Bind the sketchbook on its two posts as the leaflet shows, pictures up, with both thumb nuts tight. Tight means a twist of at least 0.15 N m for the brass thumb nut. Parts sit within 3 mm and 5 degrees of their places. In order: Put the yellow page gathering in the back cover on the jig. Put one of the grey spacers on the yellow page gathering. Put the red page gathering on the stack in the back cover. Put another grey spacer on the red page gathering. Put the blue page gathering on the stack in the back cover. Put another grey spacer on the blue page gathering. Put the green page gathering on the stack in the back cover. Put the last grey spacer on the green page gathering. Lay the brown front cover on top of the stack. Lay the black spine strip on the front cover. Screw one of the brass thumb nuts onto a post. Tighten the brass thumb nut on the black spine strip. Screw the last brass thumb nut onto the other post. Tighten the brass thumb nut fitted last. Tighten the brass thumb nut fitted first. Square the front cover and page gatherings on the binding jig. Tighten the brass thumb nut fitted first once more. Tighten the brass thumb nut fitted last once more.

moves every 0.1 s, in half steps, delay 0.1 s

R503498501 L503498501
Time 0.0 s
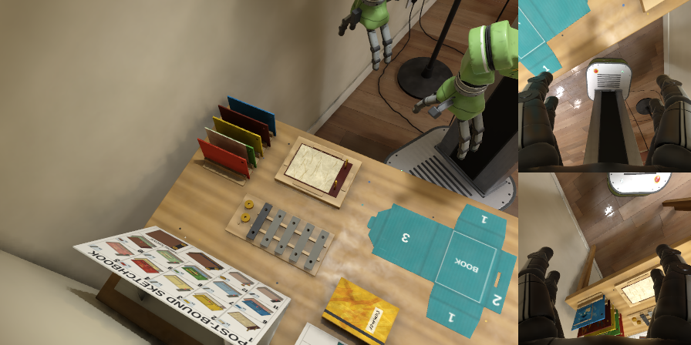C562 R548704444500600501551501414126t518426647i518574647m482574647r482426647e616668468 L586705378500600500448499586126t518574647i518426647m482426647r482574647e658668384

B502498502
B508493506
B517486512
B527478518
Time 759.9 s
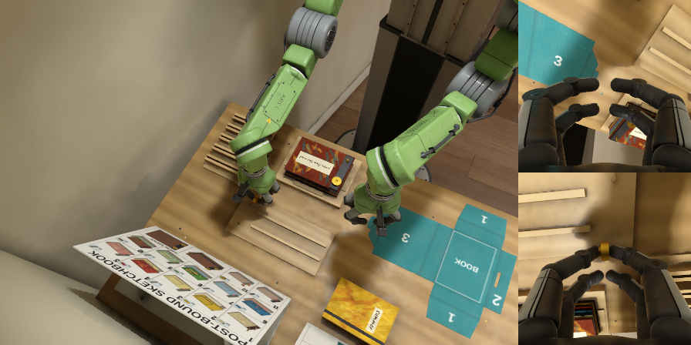C562 R477748361500600500415500553008t518488646i518512646m482508645r482491645e513673427 L541728333500600499400500506012t518514631i518486631m482486631r482514631e596681385

R552500511499496498500r500501500
R543504510501496497500
R527508508
R512510504500498500500
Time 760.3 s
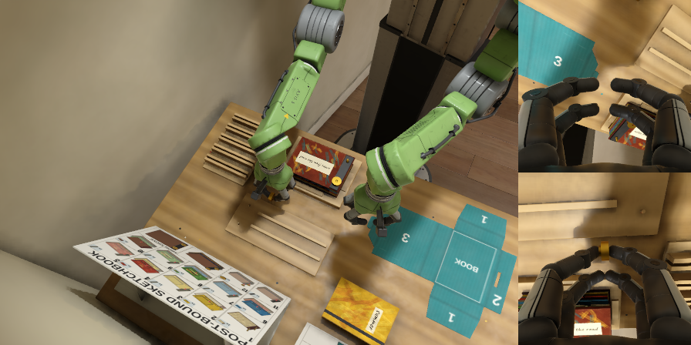C562 R487749363501600500414501550008t518488646i518512646m482508645r482492645e518675431 L541728333500600499400500506012t518514631i518486631m482486631r482514631e596681385

R505512502
R504512500
R507512501
R507508501
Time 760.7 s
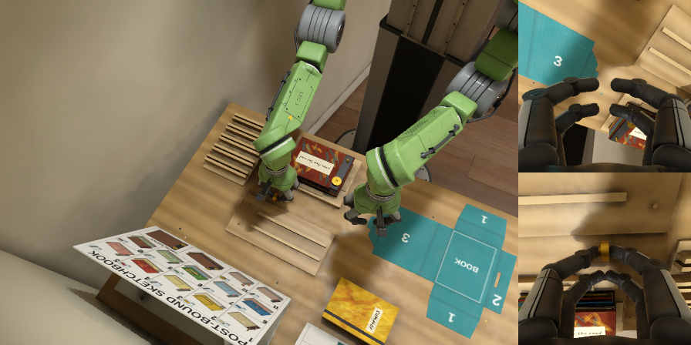C562 R488751363501600500413501550008t518488646i518512646m482508645r482492645e518675432 L541728333500600499400500506012t518514631i518486631m482486631r482514631e596681385

R505506502
hold
hold
hold
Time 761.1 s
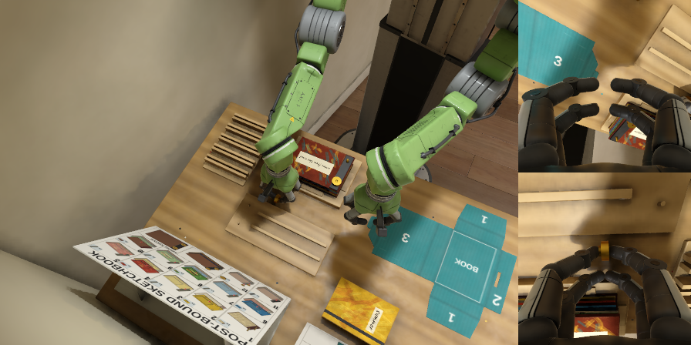C562 R489753363501600500413500549008t518488646i518512646m482508645r482492645e519676432 L541728333500600499400500506012t518514631i518486631m482486631r482514631e596681385

R501500502
R502502504
R502502504
R501502502
hold
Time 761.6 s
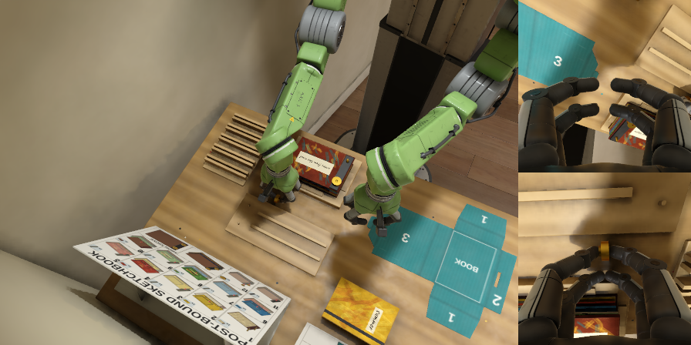C562 R489753363501600500413501550008t518488646i518512646m482508645r482492645e519676432 L541728333500600499400500506012t518514631i518486631m482486631r482514631e596681385

R503500501
hold
hold
R501500502
